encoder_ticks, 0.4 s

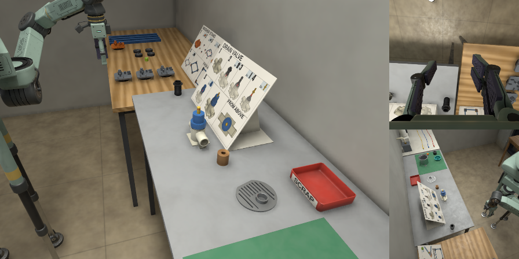R joints -69 111 53 115 53 111 136, 555 24 205, 0 0 -100, 28 96 0, 66. Torso joints 584. Base. Camera 186 -1103 611, 50 65 -56, 80 -60 2
1261,3312,2647,3360,2646,3310,3591,66,584,0,0,2048

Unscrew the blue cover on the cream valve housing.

1260,3311,2646,3360,2646,3311,3591,66,584,19,-73,2048
